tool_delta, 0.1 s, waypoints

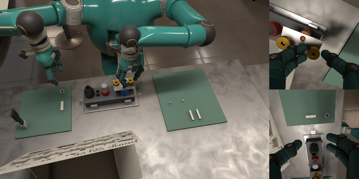R -292 615 493, 1 100 0, -14 0 99, 48, tips 0 -33 146, 12 32 146, -12 32 147. L -13 696 534, 0 100 0, 88 0 48, 27, tips 0 22 146, 12 -21 146, -12 -22 147. Base. Camera 821, 1 82 57, 100 -1 0

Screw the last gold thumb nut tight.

R500500500500500501501t500500500i500499500m500500500 L500500498501500484501t500499500i500500500m500500500 B500500500
